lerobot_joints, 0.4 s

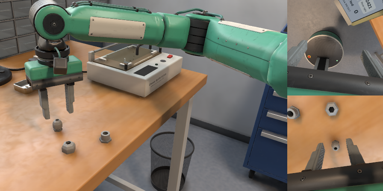R joints 43 84 -36 100 86 -98 82, 486 -583 73, 0 0 -100, 93 36 0, 45. L joints 104 6 -75 76 -79 108 -106, 574 -63 281, 0 0 -100, 0 -100 0, 110. Torso joints 556. Camera 444 3 403, -24 -86 -45, -97 24 6
{"right_j1.pos": 42.8, "right_j2.pos": 83.5, "right_j3.pos": -35.8, "right_j4.pos": 99.6, "right_j5.pos": 86.2, "right_j6.pos": -97.7, "right_j7.pos": 82.1, "right_grip.pos": 41, "left_j1.pos": 104.4, "left_j2.pos": 5.8, "left_j3.pos": -75.5, "left_j4.pos": 76.4, "left_j5.pos": -79.3, "left_j6.pos": 108.5, "left_j7.pos": -105.8, "left_grip.pos": 100, "t1.pos": 555.9}

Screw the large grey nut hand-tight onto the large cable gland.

{"right_j1.pos": 41.9, "right_j2.pos": 83.7, "right_j3.pos": -35.6, "right_j4.pos": 104.0, "right_j5.pos": 86.8, "right_j6.pos": -97.4, "right_j7.pos": 40.1, "right_grip.pos": 41, "left_j1.pos": 104.4, "left_j2.pos": 5.8, "left_j3.pos": -75.5, "left_j4.pos": 76.4, "left_j5.pos": -79.3, "left_j6.pos": 108.5, "left_j7.pos": -105.8, "left_grip.pos": 100, "t1.pos": 555.9}
